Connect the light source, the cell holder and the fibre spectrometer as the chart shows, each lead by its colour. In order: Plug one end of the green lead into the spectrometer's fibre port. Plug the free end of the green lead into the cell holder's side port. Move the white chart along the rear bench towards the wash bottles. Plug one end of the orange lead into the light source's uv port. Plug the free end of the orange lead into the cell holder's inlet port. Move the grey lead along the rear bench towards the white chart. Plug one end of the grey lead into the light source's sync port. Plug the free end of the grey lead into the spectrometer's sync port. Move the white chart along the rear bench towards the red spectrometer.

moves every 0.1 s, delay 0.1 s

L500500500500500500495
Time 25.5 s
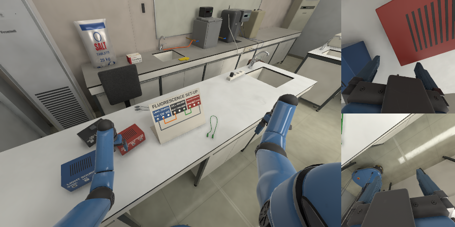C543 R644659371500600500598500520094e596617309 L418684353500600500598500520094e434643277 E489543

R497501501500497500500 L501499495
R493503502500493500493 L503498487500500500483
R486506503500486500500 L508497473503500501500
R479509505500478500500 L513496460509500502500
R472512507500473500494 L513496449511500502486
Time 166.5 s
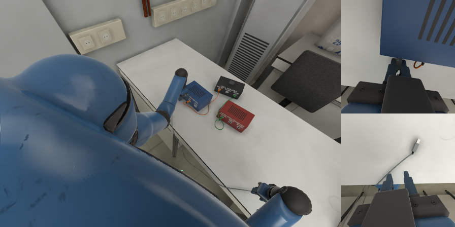C558 R602681247509599507574498433031e540652195 L516690397500600500563500422014e487636323 E542558

hold
L501500501
L503501503
L504501503
L504500503
L504500503
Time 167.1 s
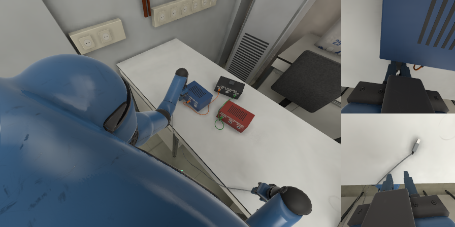C558 R602681247509599507574498433031e540652195 L517691398500600500563500422014e488635324 E542558

L504500503
L504500503
L504499504
L503499503
L503500503
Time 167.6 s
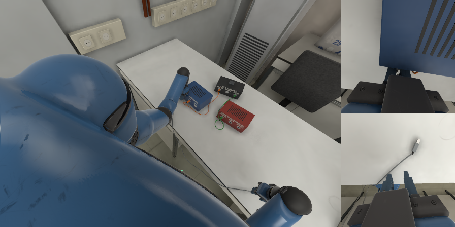C558 R602681247509599507574498433031e540652195 L519691400500600500563500422014e489633326 E542558

L504500504
L505500505
L507500506
L508500507
L501501501501500500500
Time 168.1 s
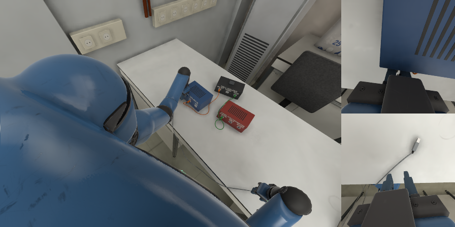C557 R602681247509599508574498433031e541653196 L520691401499600499563500422014e491632329 E542558

L501501501
hold
hold
hold
L499498500
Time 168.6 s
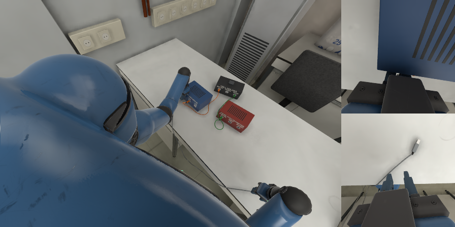C558 R602681247509599507574498433031e539652195 L520691400499600499563500422014e489633327 E542558

L500498500501500499500
hold
L500499501
L501499502
L503499503
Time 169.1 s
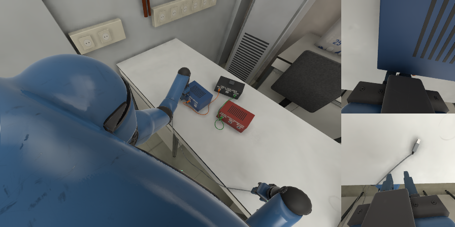C558 R602681247509599507574498433031e540652195 L520691400500600500563500422014e490633327 E542558

L505499505
L505499506
L505499506
L505499507
hold
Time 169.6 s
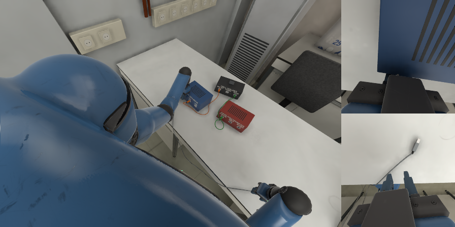C557 R602681247509599507574498433031e540652196 L522691402499600499563500422014e491631330 E542558

hold
hold
hold
L501498503
L499498501501500499517
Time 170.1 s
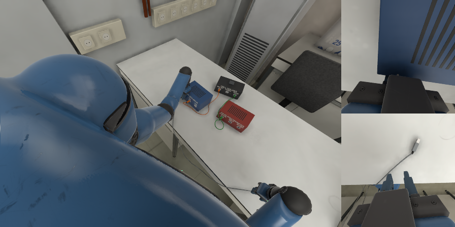C557 R602681247509599507574498433031e540652195 L522691402500600499563500422014e491631329 E542558

hold
hold
hold
hold
hold
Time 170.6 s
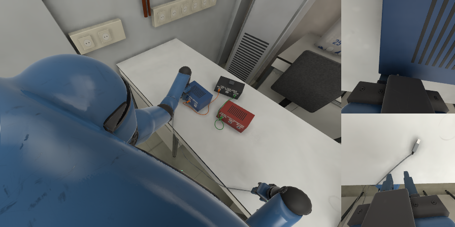C558 R602681247509599507574498433031e540652195 L522691402500600500563500422031e491631329 E542558

R501500500500501500500
R508502500499504501500 L500498499
R518504501499509502500 L499494498
R532506502499517502500 L497489495
R544510501498524503500 L495485491
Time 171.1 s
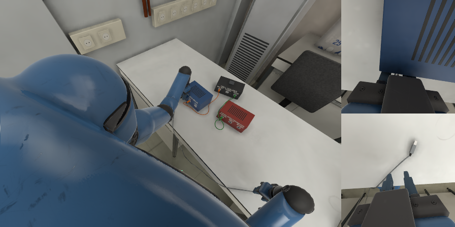C558 R608682247507600505567499426031e546653200 L521689402500600500563500422031e490632327 E542558

R548513502498527505500 L495484486500499500500
R545514504498526505500 L496484481
R534512503498520504500 L496486476500498501500
R521508502499512502500 L495488470500498500500
R509504501500506500500 L492493459502497499500
